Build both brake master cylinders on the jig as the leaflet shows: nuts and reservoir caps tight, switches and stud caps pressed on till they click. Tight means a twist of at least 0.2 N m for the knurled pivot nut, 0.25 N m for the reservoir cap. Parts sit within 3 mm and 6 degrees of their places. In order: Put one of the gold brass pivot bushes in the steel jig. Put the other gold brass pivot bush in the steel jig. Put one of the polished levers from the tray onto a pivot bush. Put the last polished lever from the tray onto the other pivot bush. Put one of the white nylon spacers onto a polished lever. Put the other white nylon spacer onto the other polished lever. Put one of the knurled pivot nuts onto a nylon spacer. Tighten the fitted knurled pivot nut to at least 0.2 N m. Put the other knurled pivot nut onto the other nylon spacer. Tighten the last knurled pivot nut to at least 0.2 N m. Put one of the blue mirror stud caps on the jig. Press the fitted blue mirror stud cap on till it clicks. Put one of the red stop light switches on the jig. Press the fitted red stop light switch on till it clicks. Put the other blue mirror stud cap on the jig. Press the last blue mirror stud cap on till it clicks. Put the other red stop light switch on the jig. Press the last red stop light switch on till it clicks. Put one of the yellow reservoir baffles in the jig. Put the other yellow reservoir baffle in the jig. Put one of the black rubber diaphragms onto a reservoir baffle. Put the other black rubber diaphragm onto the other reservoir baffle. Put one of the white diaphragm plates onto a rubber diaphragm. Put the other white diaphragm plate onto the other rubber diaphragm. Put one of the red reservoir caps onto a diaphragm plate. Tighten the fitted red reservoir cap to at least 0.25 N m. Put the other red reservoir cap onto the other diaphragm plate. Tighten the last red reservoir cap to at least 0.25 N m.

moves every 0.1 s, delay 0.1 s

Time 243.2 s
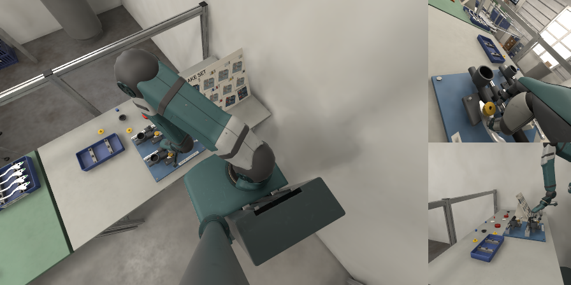C568 R441711323500600500412500548020t515522624i515570625m506543574e460570317 E475568

R491499489500495500500
R490500485500495501500t503504500
R487500487500495501500t506506500
R495499489t508510499
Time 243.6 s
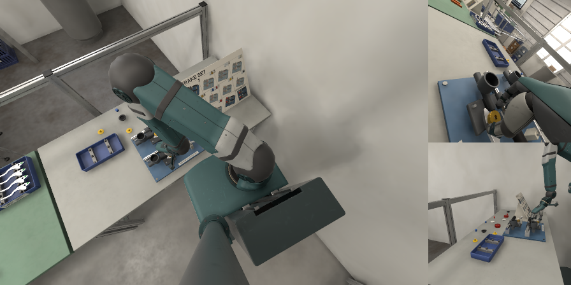C568 R438711318500600500409500542027t512515625i515570625m506543574e458570313 E475568

R509499490t506512499
R518500491t503510498
R520500494t499502500
R515500502500502500500t498498500
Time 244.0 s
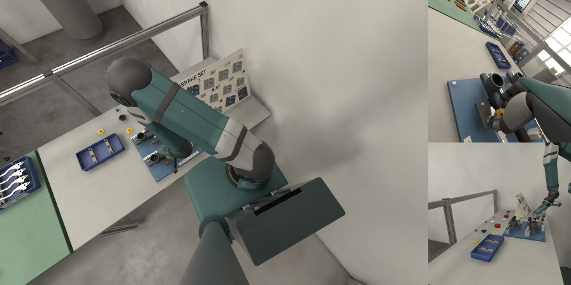C568 R444710315500600500409499541017t517526624i515572625m506543574e457571312 E475568

R510500511500505500500t497496501
R511500515500506500500i500496500
R515500514500506499500
R507500512i500492499
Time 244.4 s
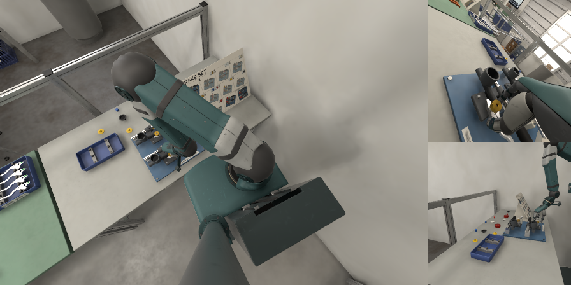C568 R448710320500600500412500548021t515523625i515574626m506543574e460571317 E475568

R491500511i500491499
R480501509500500500500i500495500
R480501506500499500500i500501500
R486501498500497500500
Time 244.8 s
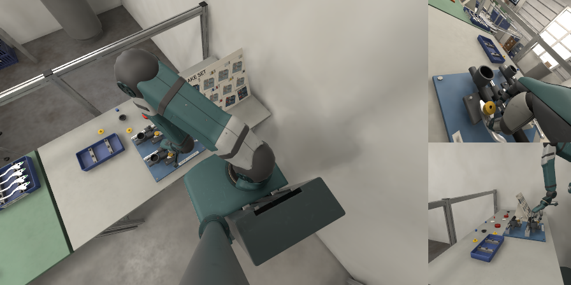C568 R441711323500600500412500547020t514521625i515569625m506543574e460570317 E475568

R491500489500496500500
R490500486500495500500
R487500487500495501500t506505499
R495500488500497501500t508509499
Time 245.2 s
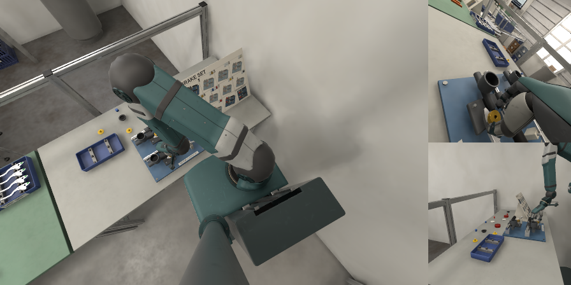C568 R438711318500600500409500542027t512515625i515570625m506543574e458570313 E475568

R509500489t507512499
R518500491t503510499
R520500494t499501500
R515500502500502500500t498498500
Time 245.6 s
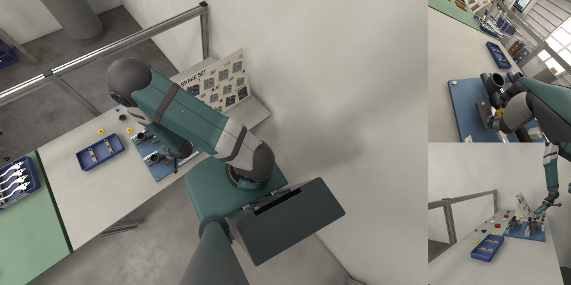C568 R443711314500600500409500541015t518527624i515571625m506543574e457571312 E475568

R509500510500505500500t498497500
R511500514500506500500
R515500514500506500500i499493499
R506500513500504499500i500491499
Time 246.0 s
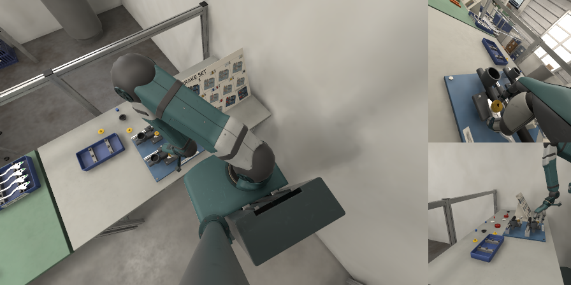C568 R447711319499600500412499547021t516524624i515577626m506543574e459572317 E475568

R490500511i500490499
R480499510
R480499507500499500500i500500501
R486500499500497500500i500502500
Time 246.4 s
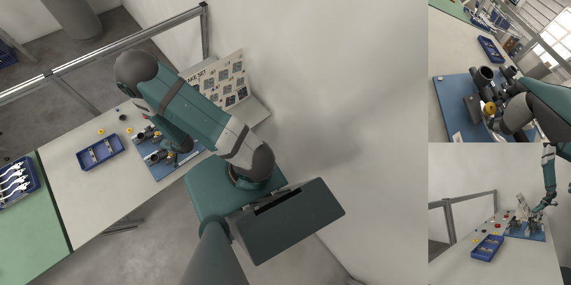C568 R442711323500600500412500548019t515522624i515568625m506543574e460570317 E475568

R491500490500495500500t500501500i500502500
R490500486500495500500t502505500
R487500487500495501500t505507500
R494500489t506510500
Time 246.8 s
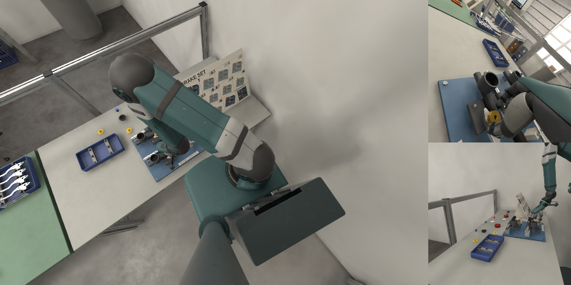C568 R438711318500600500409500542027t513515625i515570625m506543574e458570313 E475568

R508500491t505513499
R518500492500500500500t502511499
R521500494t500503499
R516500501500502500500t498498500
